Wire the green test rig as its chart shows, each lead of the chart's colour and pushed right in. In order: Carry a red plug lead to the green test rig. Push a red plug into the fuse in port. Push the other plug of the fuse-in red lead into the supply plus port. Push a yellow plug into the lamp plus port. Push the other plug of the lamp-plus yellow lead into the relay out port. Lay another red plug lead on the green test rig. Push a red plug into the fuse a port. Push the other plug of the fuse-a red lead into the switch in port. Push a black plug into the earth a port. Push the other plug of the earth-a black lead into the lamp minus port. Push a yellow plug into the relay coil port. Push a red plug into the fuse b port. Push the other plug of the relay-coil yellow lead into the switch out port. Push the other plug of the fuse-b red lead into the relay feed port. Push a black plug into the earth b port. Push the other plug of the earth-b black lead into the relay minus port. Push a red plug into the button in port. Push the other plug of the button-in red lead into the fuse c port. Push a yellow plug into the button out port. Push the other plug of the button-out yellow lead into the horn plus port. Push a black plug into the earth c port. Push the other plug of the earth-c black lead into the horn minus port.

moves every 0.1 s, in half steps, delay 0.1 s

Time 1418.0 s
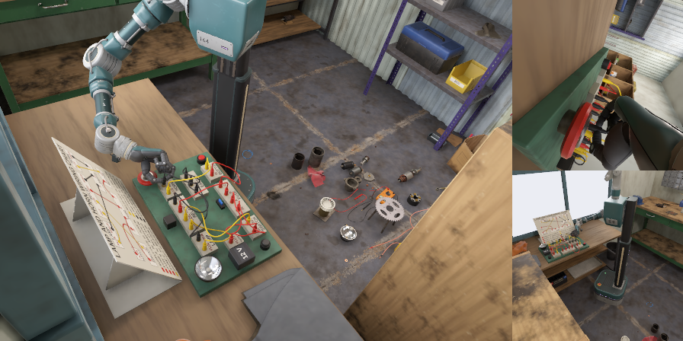C548 R460733444555535424581500558000t517535607i519556607m507545563r490543556l478542551e394695541

R503500501
hold
hold
R503498501
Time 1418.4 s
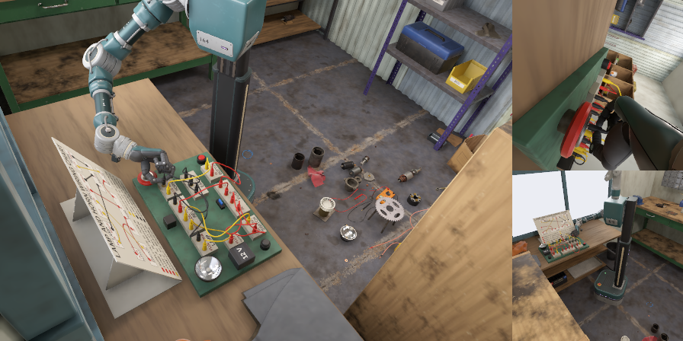C548 R460733444555535424581500558000t517535607i519556607m507545563r490543556l478542551e394695541

R503496501
R503496503
hold
R503498503
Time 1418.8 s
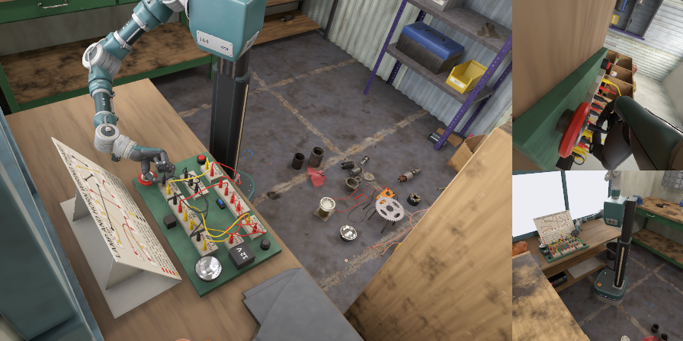C548 R460732444555535424581500558000t517535607i519556607m507545563r490543556l478542551e393695541

R503498503
R503498503t502510494i501492496
hold
hold
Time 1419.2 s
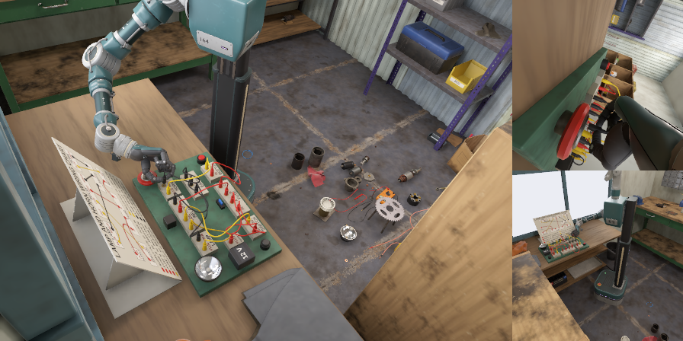C548 R460732444555535424581500558000t518535606i519556608m507545563r490543556l478542551e393695541

hold
hold
hold
R503500501
R503502501
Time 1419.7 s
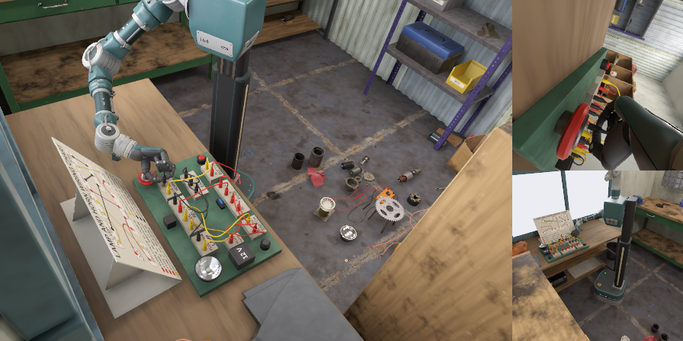C548 R460732444555535424581500558000t518536606i518556608m507545563r490543556l478542551e393695541

R503504501
R503504501
hold
R503504501
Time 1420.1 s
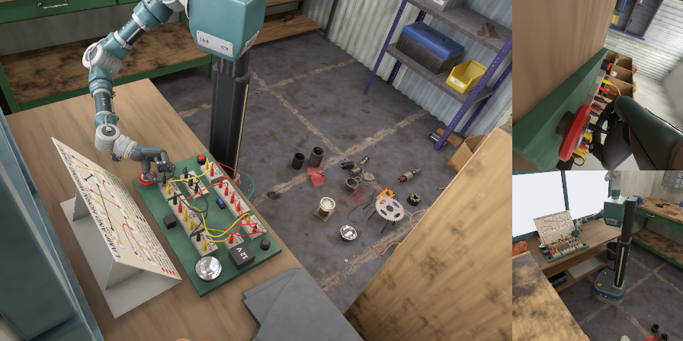C548 R460733444555534424581500558000t518536606i519556608m507545563r490543556l478542551e393695541

hold
R503500501t502509496
hold
R503496501
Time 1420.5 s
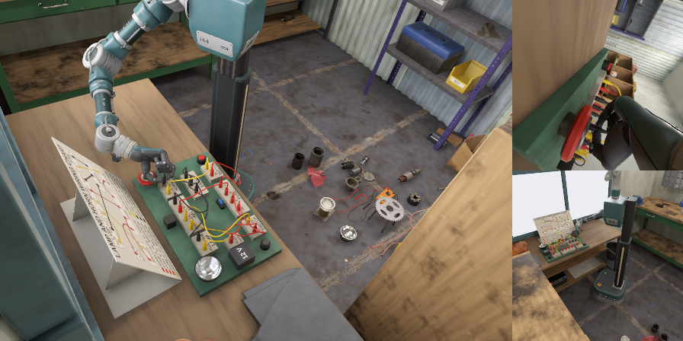C548 R460733444555535424581500558000t518535606i519556608m507545563r490543556l478542551e393695541

hold
hold
hold
R500500500
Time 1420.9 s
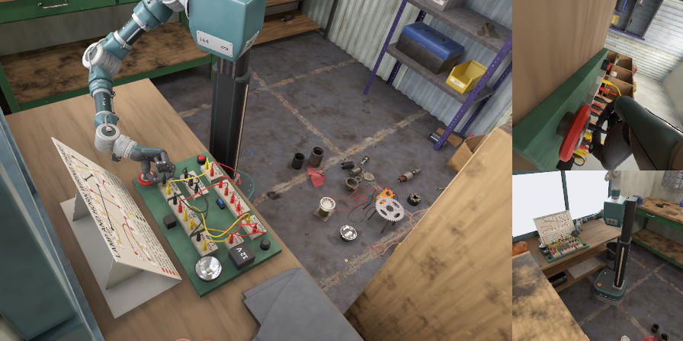C548 R460733444555535424581500558000t518535606i519556608m507545563r490543556l478542551e393695541

R501502502
R503502501
hold
hold
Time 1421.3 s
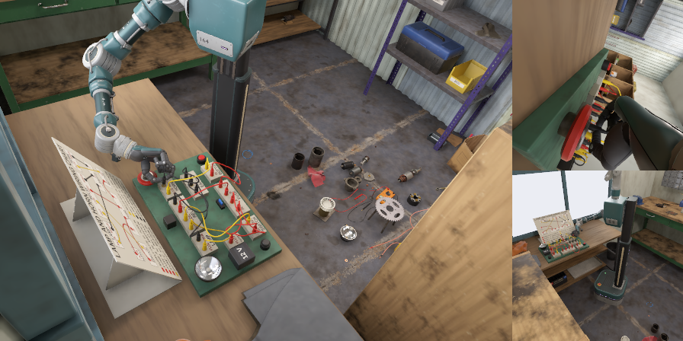C548 R460733444555534424581500558000t518535606i519556608m507545563r490543556l478542551e393695541

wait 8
R503500501
R503502501
hold
R502502499
R502502499
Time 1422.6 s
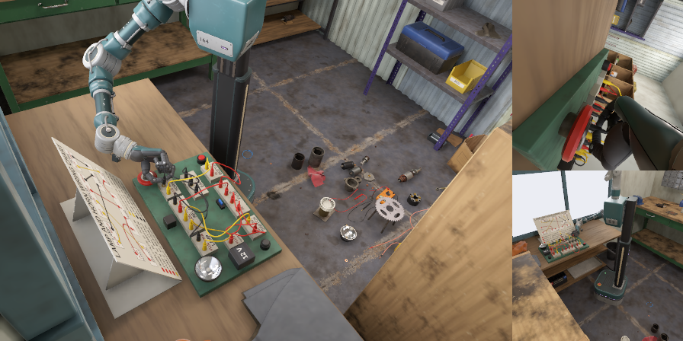C548 R460733444555534424581500558000t518535606i519556608m507545563r490543556l478542551e394695541

hold
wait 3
R503502501t501511495i502490494
Rt501511494i502489493
R502502499
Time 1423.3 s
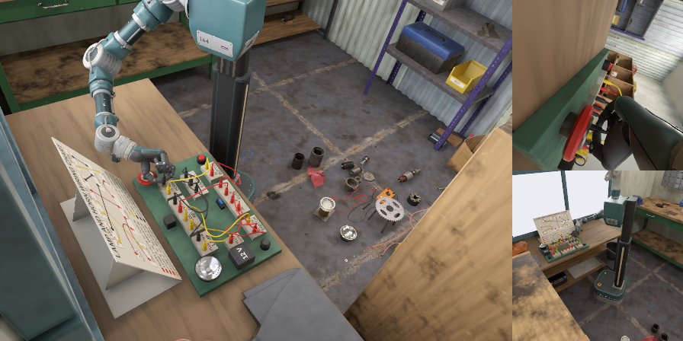C548 R460734444555535424581500558000t518536606i519556608m507545563r490543556l478542551e394695541

R502502499
hold
Rt502511495
hold
hold
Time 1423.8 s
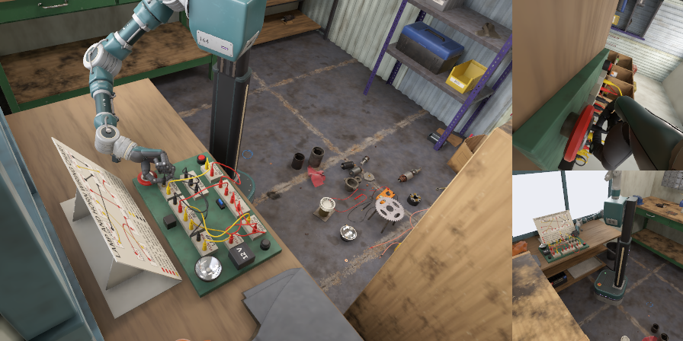C548 R460734444555535424581500558000t517536606i519556607m507545563r490543556l478542551e394695541

R501504502t503514493i503487492
Rt503514492i503486491
Rt502515492
hold
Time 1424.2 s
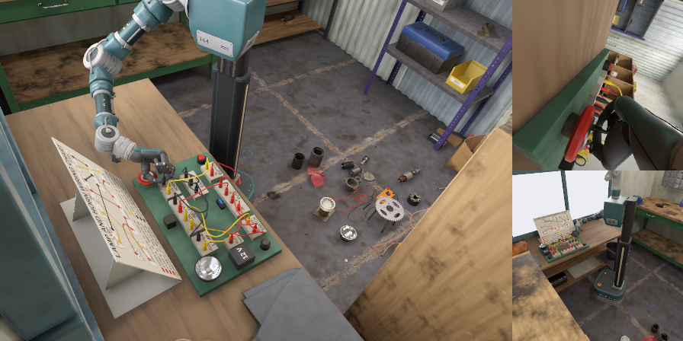C548 R460734444555534424581500558000t517536606i519556607m507545563r490543556l478542551e394696541

hold
hold
hold
R502504499
R502506499
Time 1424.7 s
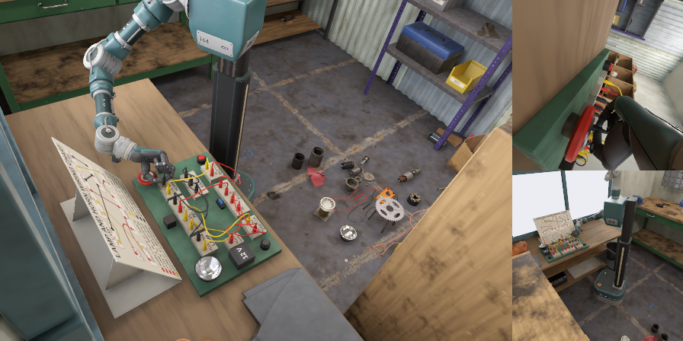C548 R460734444555534424581500558000t517536606i519556607m507545563r490543556l478542551e394696541

R503506501
hold
hold
hold
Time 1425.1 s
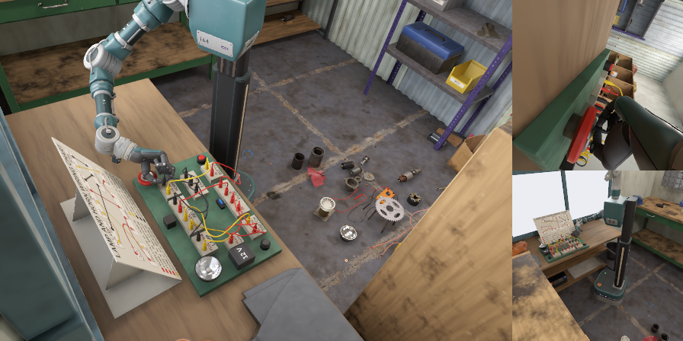C548 R460735444555534424581500558000t517536606i519556607m507545563r490543556l478542551e394696541

hold
R501504502
R501506502
hold
R503506501
hold
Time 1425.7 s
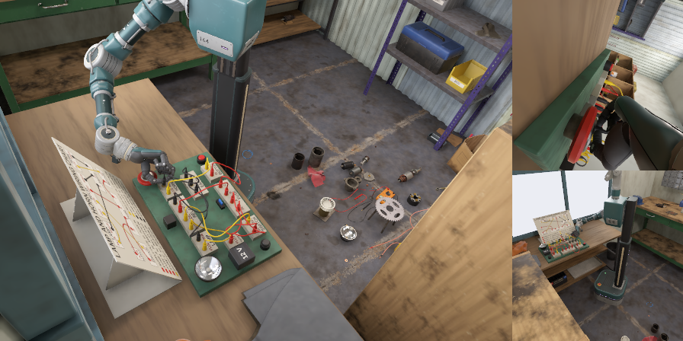C548 R460735444555534424581500558000t517536606i519556607m507545563r490543556l478542551e394696541

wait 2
R503508501
R502508499
hold
Rt504514492
hold
